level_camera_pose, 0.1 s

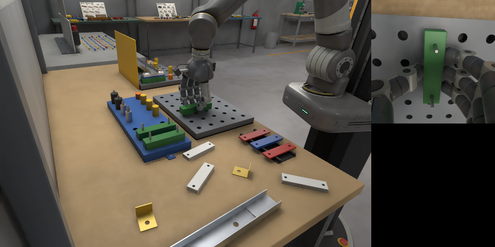R 49 355 796, -3 100 5, -50 -6 86, 25, tips 0 -25 176, 30 23 178, 0 23 178, -30 23 178. Base. Camera 1282, 1 48 87, 100 -3 0
R512589449497600505450494586025t500500500i500500500m500500500r500500500 B500500500

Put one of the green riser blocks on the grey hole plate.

R512591449497600505450494586010t500516494i500491497m500491497r500491497
